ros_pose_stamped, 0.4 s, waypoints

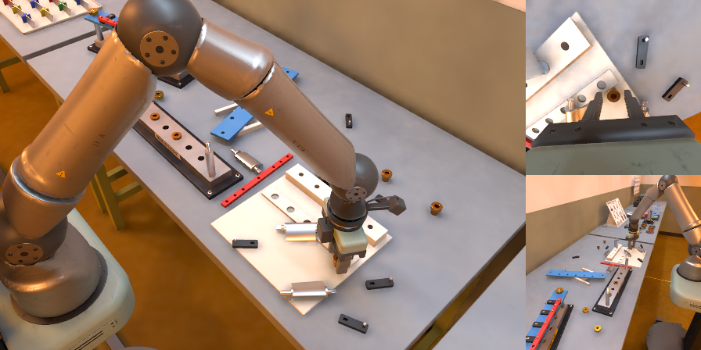R 463 -285 32, 0 0 -100, -51 -86 0, 40. Camera 24 -569 782, 46 52 -72, 75 -66 -1
pose: {position: {x: 0.4632, y: -0.2846, z: 0.0325}, orientation: {x: 0.965, y: -0.262, z: 0.001, w: 0.000}}
gripper: {position: 0.0396}

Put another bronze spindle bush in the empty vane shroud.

pose: {position: {x: 0.4642, y: -0.2851, z: 0.0318}, orientation: {x: 0.966, y: -0.258, z: 0.002, w: 0.000}}
gripper: {position: 0.0000}
